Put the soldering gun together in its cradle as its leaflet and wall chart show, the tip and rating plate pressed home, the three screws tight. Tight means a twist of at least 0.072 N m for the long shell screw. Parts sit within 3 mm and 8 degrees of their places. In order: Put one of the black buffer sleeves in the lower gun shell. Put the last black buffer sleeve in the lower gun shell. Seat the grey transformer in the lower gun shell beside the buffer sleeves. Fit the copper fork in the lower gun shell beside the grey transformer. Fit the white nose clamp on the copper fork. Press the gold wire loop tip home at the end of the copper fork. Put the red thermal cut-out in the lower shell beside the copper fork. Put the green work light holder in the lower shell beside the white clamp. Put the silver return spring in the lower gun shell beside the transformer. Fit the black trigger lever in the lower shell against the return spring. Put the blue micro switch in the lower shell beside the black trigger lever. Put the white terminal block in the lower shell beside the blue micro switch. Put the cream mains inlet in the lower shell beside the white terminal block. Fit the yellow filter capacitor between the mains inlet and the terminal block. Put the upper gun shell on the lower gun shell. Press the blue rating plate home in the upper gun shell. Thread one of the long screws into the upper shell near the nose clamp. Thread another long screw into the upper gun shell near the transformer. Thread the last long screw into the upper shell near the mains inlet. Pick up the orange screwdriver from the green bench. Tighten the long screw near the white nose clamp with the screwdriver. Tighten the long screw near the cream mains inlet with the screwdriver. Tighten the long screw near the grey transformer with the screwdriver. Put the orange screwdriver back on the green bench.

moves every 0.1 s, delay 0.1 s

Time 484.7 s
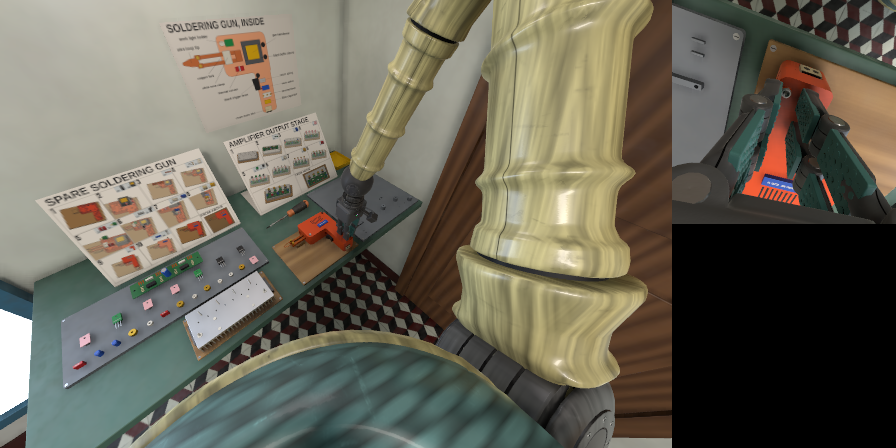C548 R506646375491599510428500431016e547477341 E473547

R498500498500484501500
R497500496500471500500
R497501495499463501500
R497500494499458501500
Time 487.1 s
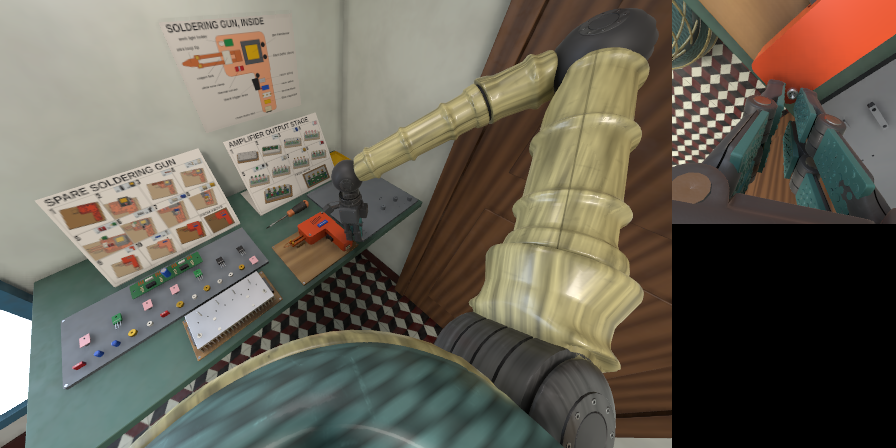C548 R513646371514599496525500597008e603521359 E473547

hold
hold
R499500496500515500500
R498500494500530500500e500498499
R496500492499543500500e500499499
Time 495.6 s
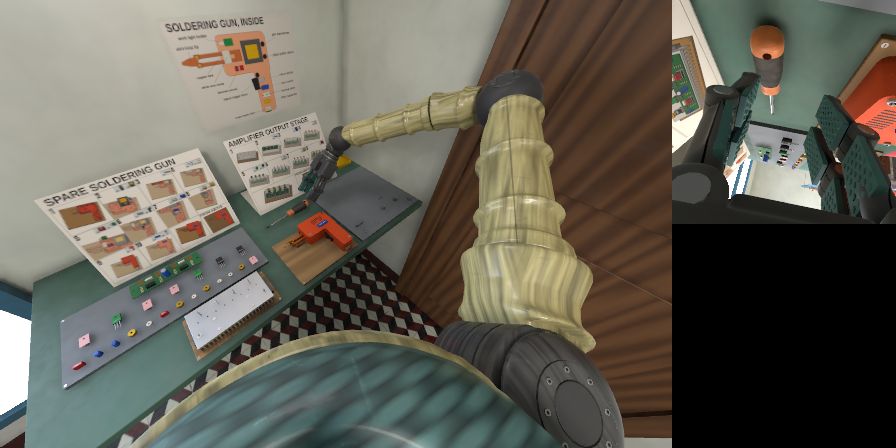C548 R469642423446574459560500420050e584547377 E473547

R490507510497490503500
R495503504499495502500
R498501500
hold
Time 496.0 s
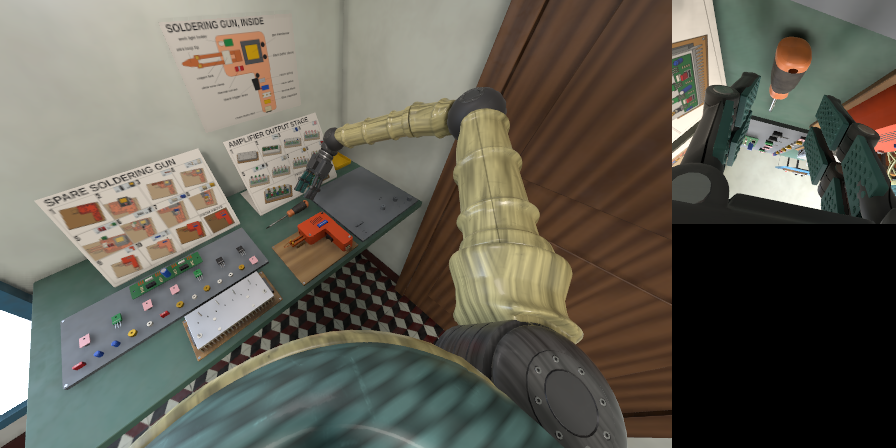C548 R467644426448571452568500426050e578553380 E473547

hold
hold
R494506496501500499500
R489512492
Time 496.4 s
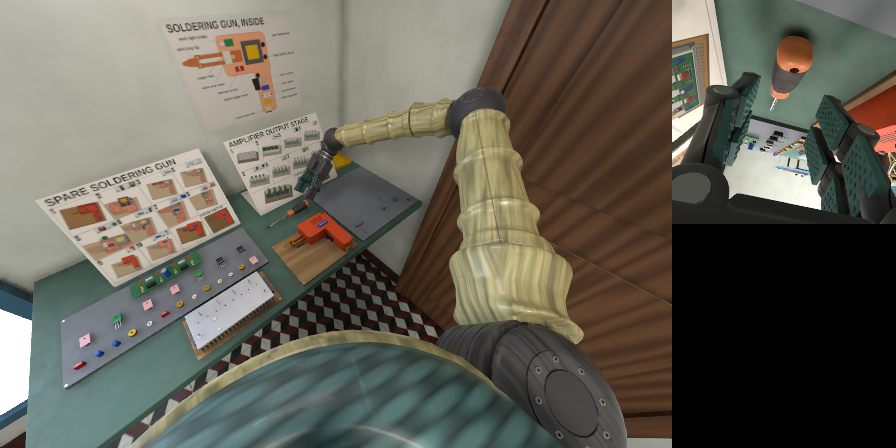C548 R466645425448572453567500426050e577553380 E473547

R486515490501499499500
R487515490
R489515490
R490514491
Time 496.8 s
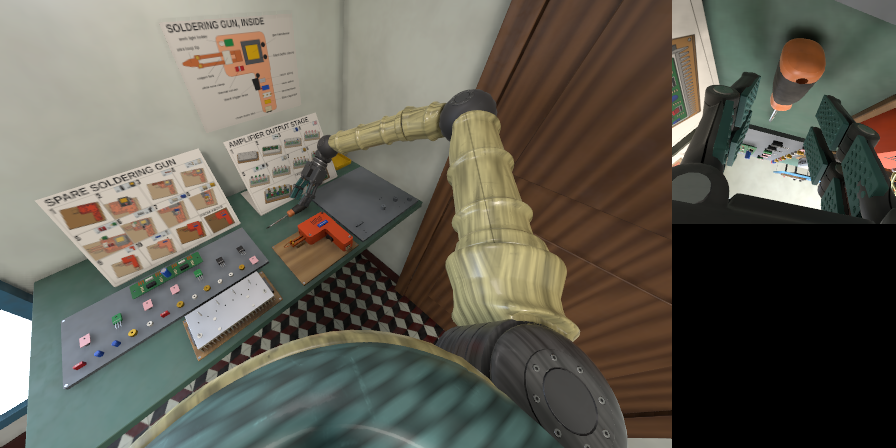C548 R460652421450572453568500427050e573555382 E473547

R491511492
R493508493
R496505496
hold
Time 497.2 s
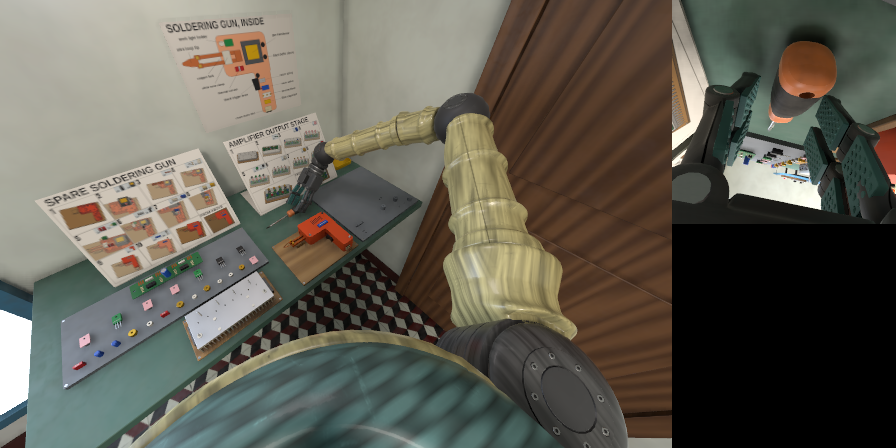C548 R457656419450572453568500427050e571556382 E473547

hold
R500499500500500499460
R500499499500500499460
R500499499500500500460
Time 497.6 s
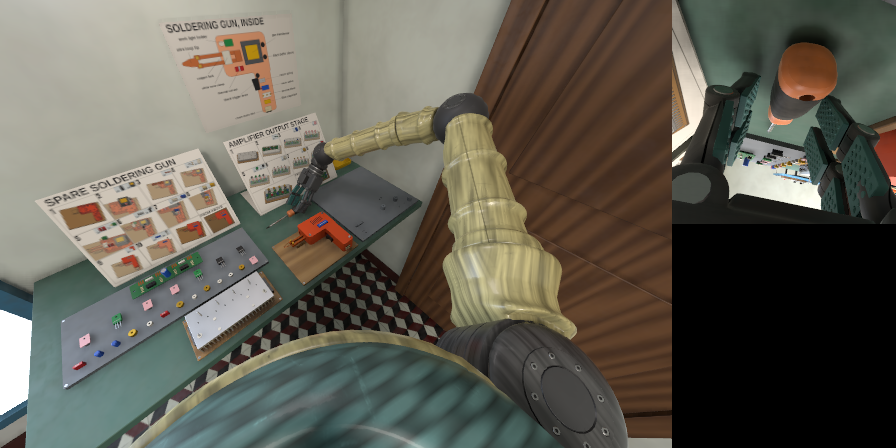C548 R457656419450573453568500427038e571556382 E473547

R500500500500500500461
hold
hold
hold
hold
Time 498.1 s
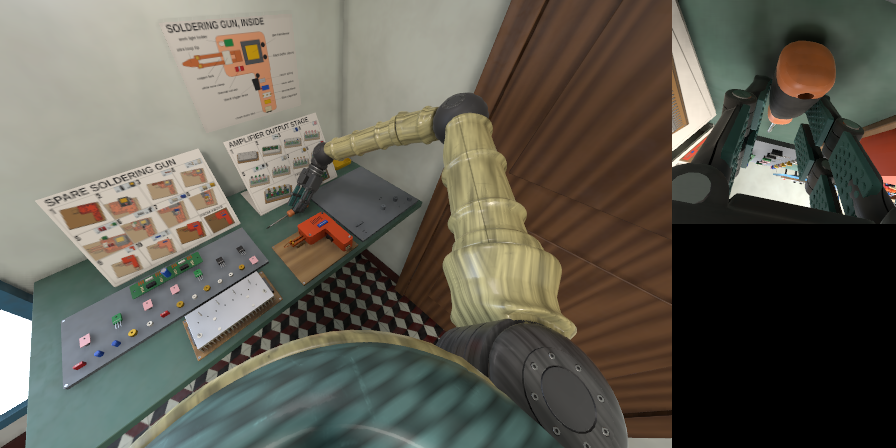C548 R458656419450573453568499427032e571556383 E473547

R500488500
R500475499
R500459498501500500500
R500449497502500498500
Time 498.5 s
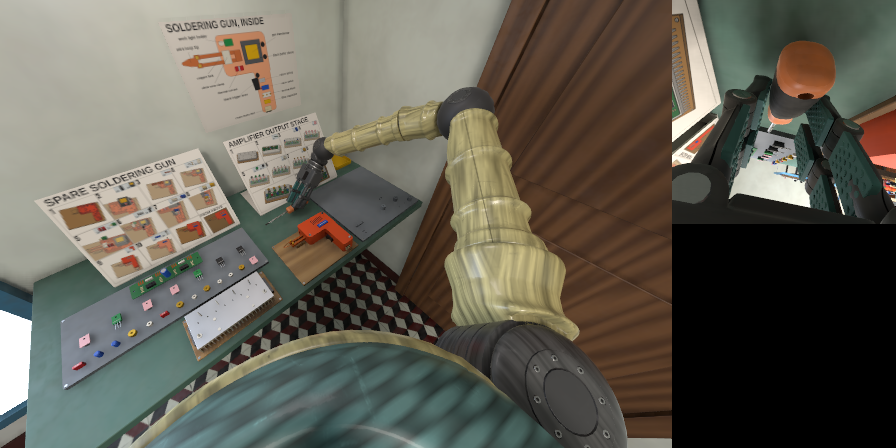C548 R458646418450573454568500427032e573550381 E473547

R502446491505501494500
R504449482509502489500e507447482
R506457471515502481500e506444478
R509466461521503474500e500445477
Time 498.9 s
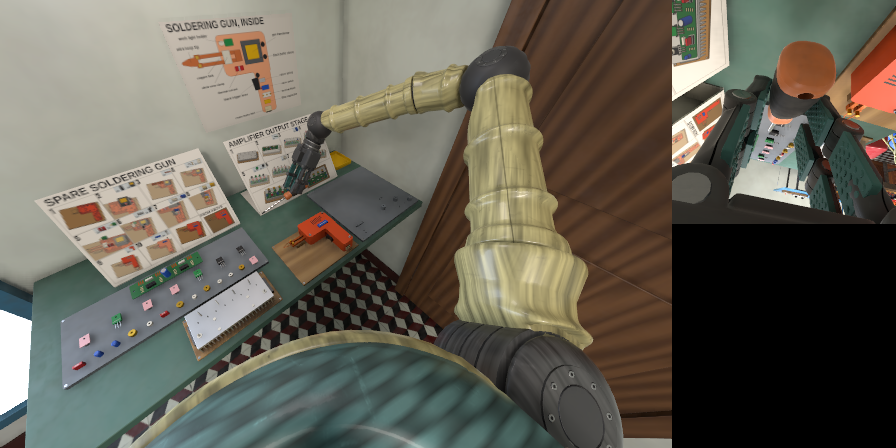C548 R459624411462586466566500425032e576528373 E473547

R510472458523503471500e493450479
R510473459523504471500e476446477
R510476461522504471500e458438472
R510478462521504471500e446440469
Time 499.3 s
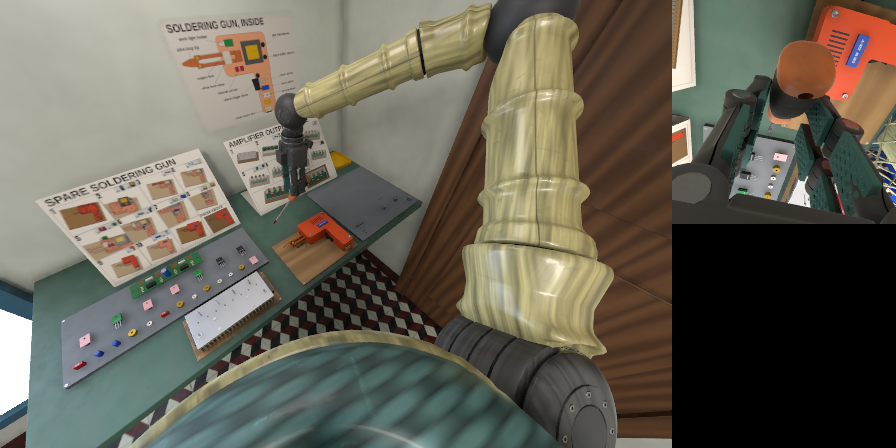C548 R464613393501600501561500421032e568504362 E473547

R510481465520504471500e437446467
R510484469519504472500e429453466
R509489473518504473500e426462466
R508497477516503475500e427476471
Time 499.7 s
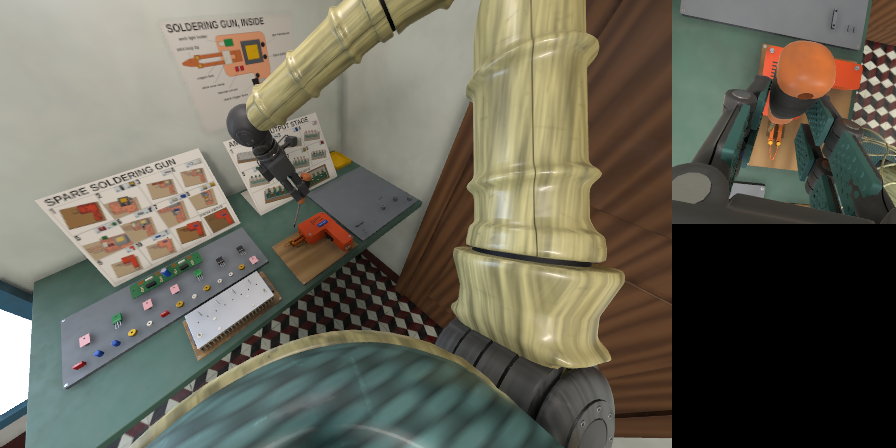C548 R469606380540587527556500417032e540483348 E473547

R506506482512503481500
R503511491506502490500
R501513498
hold
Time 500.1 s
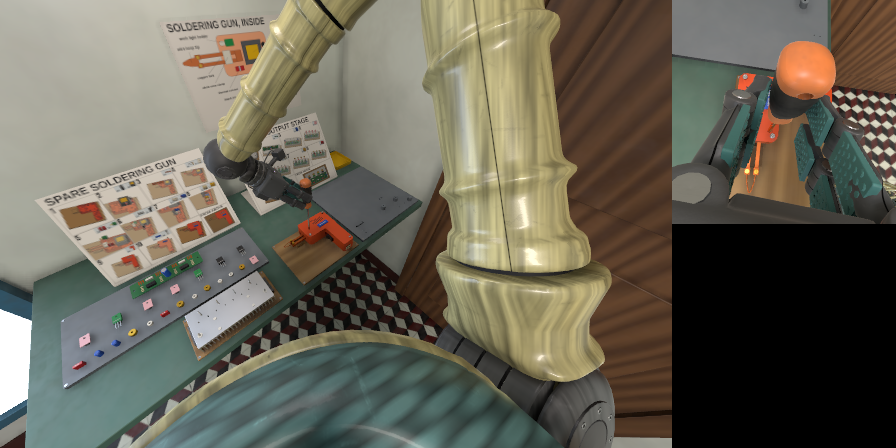C548 R471610375556575535554500416032e523481343 E473547

hold
hold
R500500499
hold
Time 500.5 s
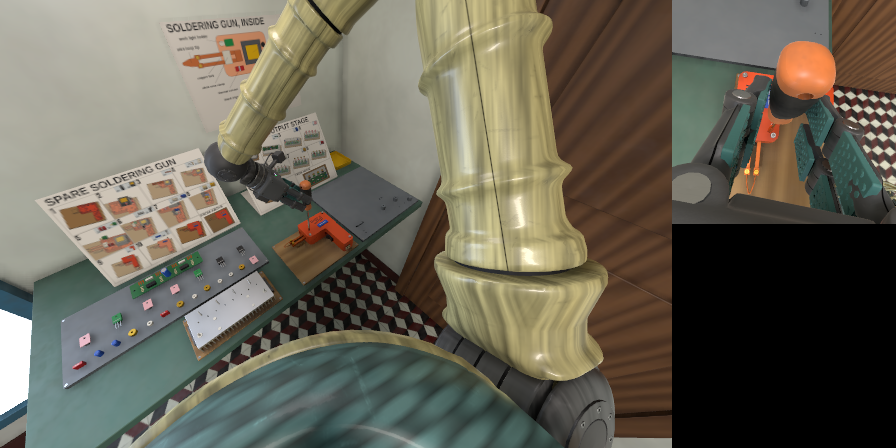C548 R471610375555575535554500416032e523482343 E473547

hold
hold
R501500494
R502502490501499500500
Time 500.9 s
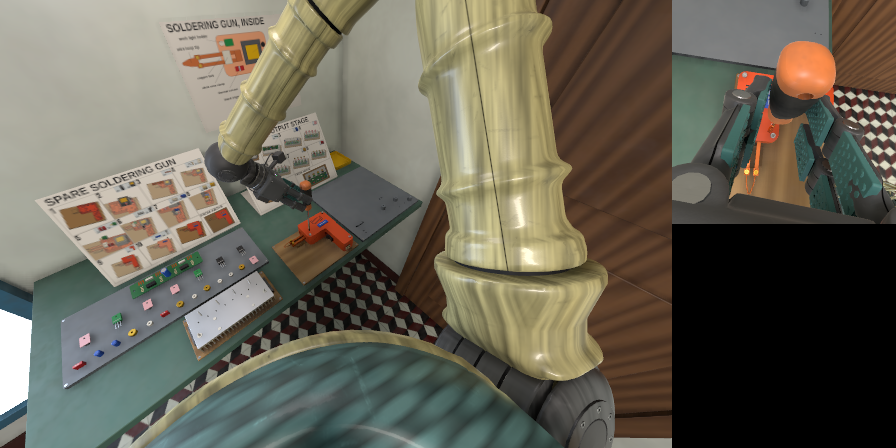C548 R471610374556575535554500416032e523482343 E473547

R501504493
R500506497
R500508500
R500507500e497505505
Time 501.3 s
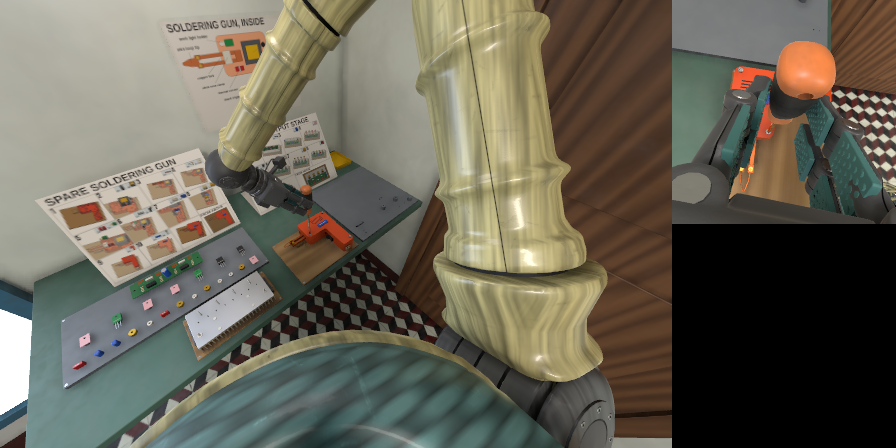C548 R471613372556575536554500416033e521482342 E473547

R500505499e500505505
hold
hold
hold
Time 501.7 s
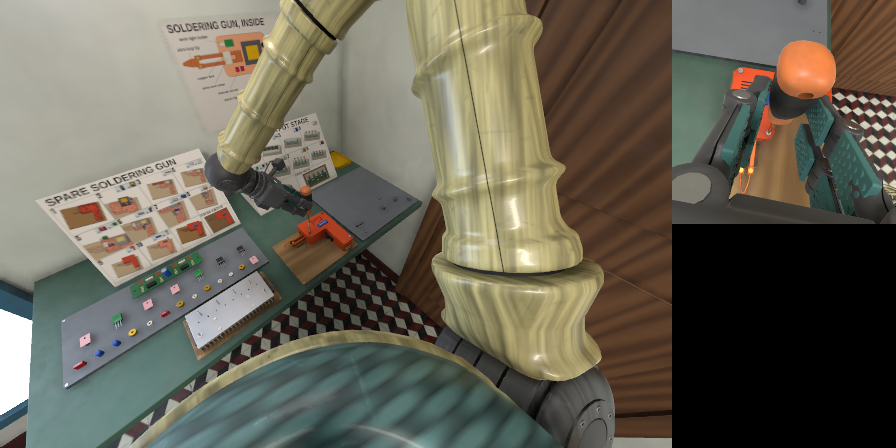C548 R471613372556574537554501416032e520482343 E473547

R501501500
R500498500
hold
hold
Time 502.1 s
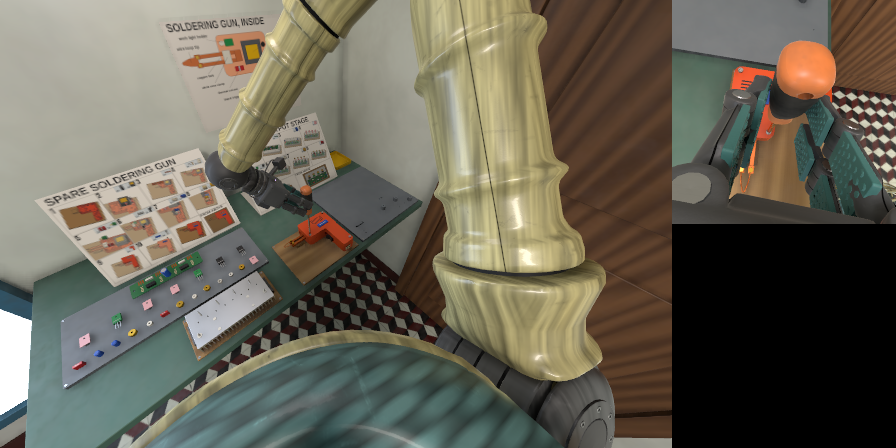C548 R471612372555575536554500416032e522482343 E473547

R500501500
R499504500
hold
R500503499
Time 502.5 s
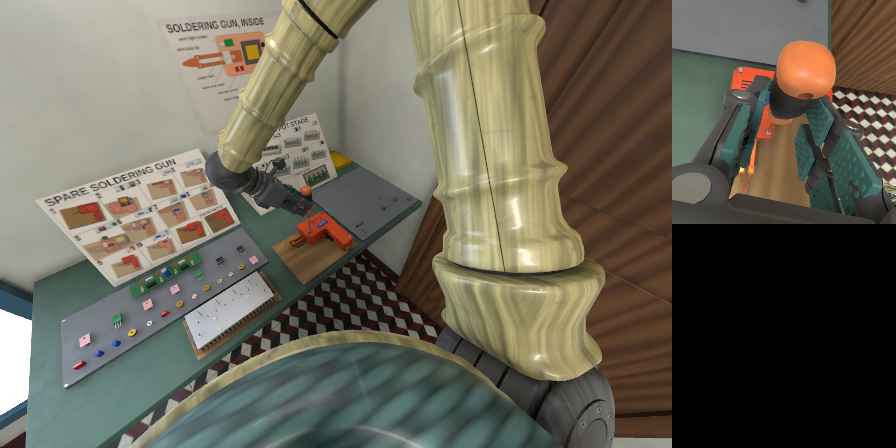C548 R471613372556574537554501416032e520482343 E473547

hold
hold
hold
R500503501499508500500
